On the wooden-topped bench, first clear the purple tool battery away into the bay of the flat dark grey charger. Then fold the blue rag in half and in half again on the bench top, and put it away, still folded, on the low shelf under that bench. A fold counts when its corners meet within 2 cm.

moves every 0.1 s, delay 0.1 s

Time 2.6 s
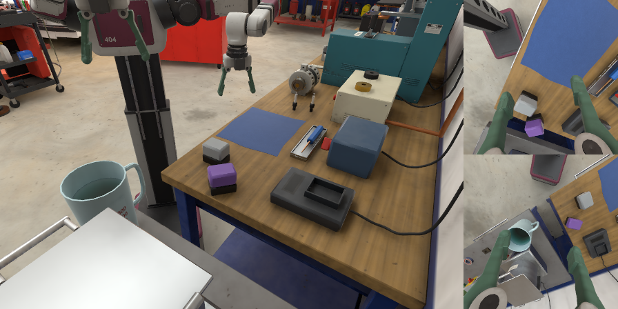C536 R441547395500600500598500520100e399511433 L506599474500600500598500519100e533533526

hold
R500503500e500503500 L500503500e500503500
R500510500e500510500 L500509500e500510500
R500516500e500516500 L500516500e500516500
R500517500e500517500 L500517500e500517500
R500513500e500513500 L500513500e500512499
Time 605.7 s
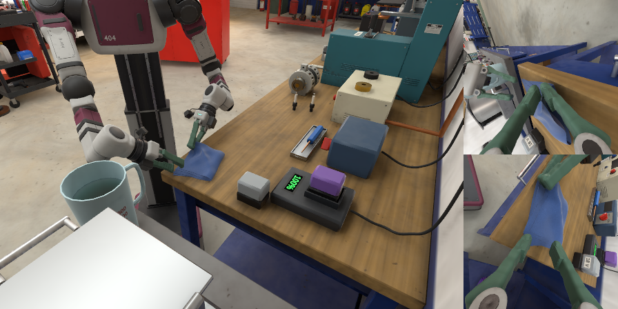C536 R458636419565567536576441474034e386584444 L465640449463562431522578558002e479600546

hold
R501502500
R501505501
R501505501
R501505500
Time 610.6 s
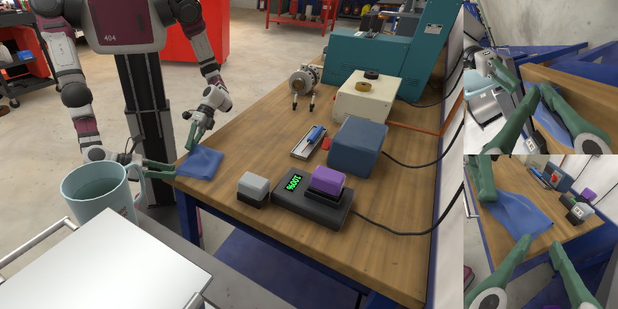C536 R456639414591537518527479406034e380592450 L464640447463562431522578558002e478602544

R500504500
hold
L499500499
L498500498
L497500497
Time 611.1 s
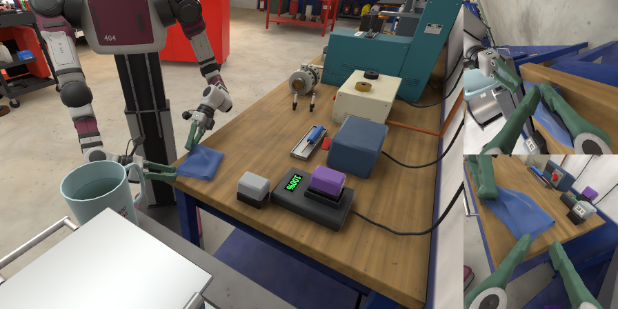C536 R457640414591537518527479406034e381590449 L464640447463562431522578558002e478602544

L497499496
L497499496
L497500497
hold
L499500500
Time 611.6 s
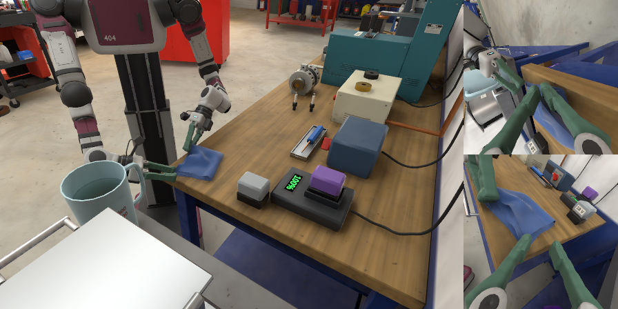C536 R457640414591537518527479406034e381590449 L462640445463562431522578558002e476603542

hold
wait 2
R500498500
R500495500
R499494499
R497493499
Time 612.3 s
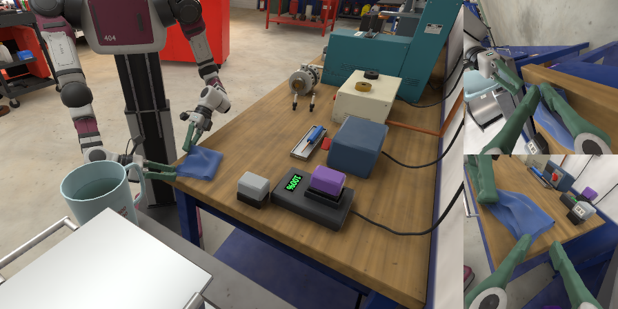C536 R457639414591537518527479406034e380591450 L462640445463562431522578558002e476603542

R492494499
R487495498
R483497497
R482498497
R484500498
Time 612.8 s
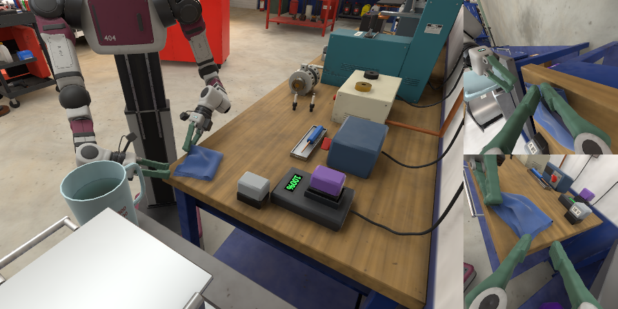C536 R450637412591537517526479406034e374595453 L462640445463562431522578558002e476603542

R489501499
R494501500
hold
hold
R503497502499497501500
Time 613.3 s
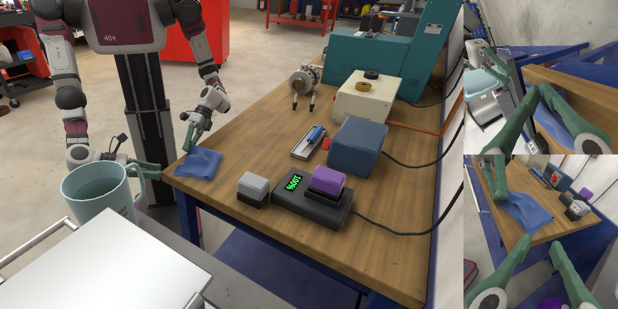C536 R446637412591537517527479406034e372596453 L462640445463562431522578558002e476603542

R506493504497494502500
R511491506496491503500
R516489510496488504500
R520491515495487504500
R523494518495486504500
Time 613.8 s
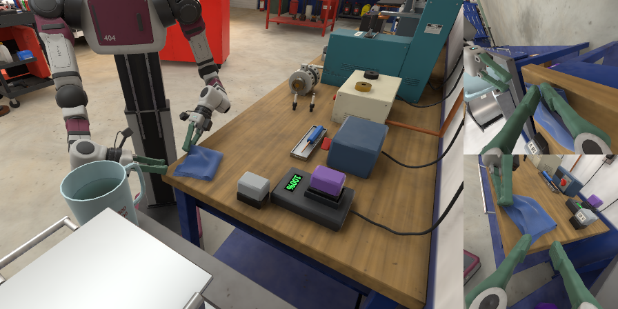C536 R452632416586543529542475413034e378592450 L462640445463562431522578558002e476603542

R522497519495486504500
R520501518495488504500
R515504514497492503500
R510506509499496501500
R505504505
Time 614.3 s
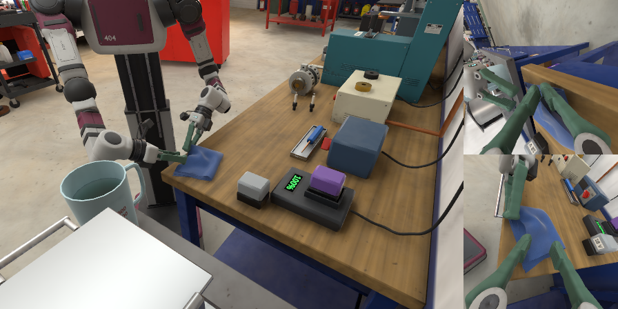C536 R463633425575551542561472426034e387585446 L462640445463562431522578558002e476603542

R501502502
hold
hold
hold
R500501500
